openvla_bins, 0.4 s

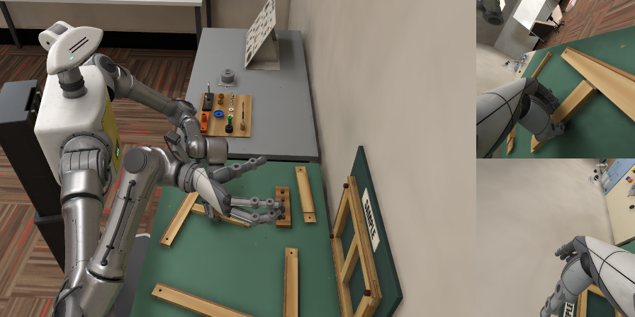R 58 45 766, 98 -21 6, 20 75 -64, 104, tips 9 -10 133, 25 112 135, 7 113 135, -11 113 131. L -73 193 1416, 26 79 55, 34 -61 72, 25, tips 15 -31 134, 25 -71 135, 6 -71 135, -11 -47 60. Base. Camera 1137, 1 -72 -69

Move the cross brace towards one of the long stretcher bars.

128 128 128 128 128 128 255 128 128 128 128 128 128 128 128 128 128 128 128 126 128 128 127 129 129 24 127 128 128 128 127 128 128 128 128 128 128 128 128 128 128
